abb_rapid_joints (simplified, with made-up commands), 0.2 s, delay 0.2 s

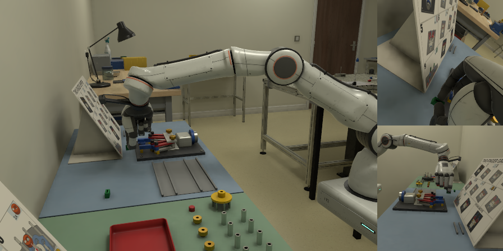R joints 23 50 52 -60 78 61, 739 -417 871, 5 -2 -100, -5 -100 2, 0, tips 25 51 154, 26 79 156, 9 62 91, -14 59 81, -31 59 74. Torso joints 387. Base. Camera 853 692 1264, -28 -92 -28, -96 29 -2
MoveAbsJ [23.2,50.0,51.6,-59.9,77.8,60.7], v10, fine, tool0;
g_MoveTo 0.0;
Set_thumb [24.7,51.4,153.9];
Set_index [25.9,79.2,156.4];
Set_middle [9.4,62.2,90.8];
Set_ring [-14.3,58.7,80.9];
Set_little [-30.8,58.8,73.6];
Set_torso [386.6];
Set_base [0.0,0.0,0.0];

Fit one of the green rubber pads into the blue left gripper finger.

MoveAbsJ [27.9,47.1,55.2,-61.3,77.3,62.1], v150, fine, tool0;
g_MoveTo 0.5;
Set_thumb [25.7,60.0,149.9];
Set_index [27.3,71.2,152.2];
Set_middle [9.4,64.2,88.8];
Set_ring [-14.3,60.7,78.9];
Set_little [-30.8,59.8,72.6];
Set_base [0.1,0.0,0.0];
